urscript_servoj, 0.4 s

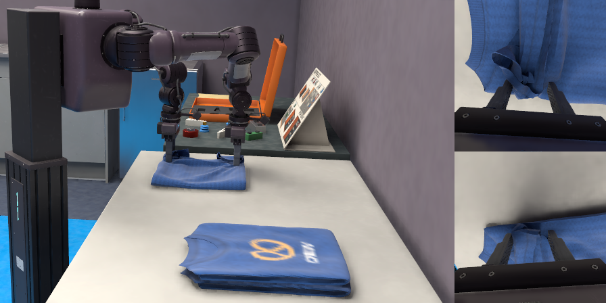R joints 95 20 -120 77 -61 10 13, 551 -118 836, 2 3 -100, -70 -71 -4, 58. L joints 97 15 -119 107 -63 -3 136, 386 38 837, 2 2 -100, -70 -71 -3, 58. Torso joints 731. Base. Camera -813 -1567 1387, 65 72 -26, 75 -66 4
servoj([1.6498, 0.3508, -2.0916, 1.3421, -1.0649, 0.1709, 0.2326]) # right
rq_move(120) # right
servoj([1.6865, 0.2598, -2.0742, 1.8710, -1.1065, -0.0512, 2.3664]) # left
rq_move(120) # left
set_torso([0.731])
set_base([0.000, 0.000, 0.0000])

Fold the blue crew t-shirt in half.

servoj([1.6484, 0.3442, -2.0906, 1.3336, -1.0661, 0.1739, 0.2314]) # right
servoj([1.6837, 0.2643, -2.0784, 1.8684, -1.1027, -0.0540, 2.3589]) # left
set_base([0.000, 0.000, 0.0003])
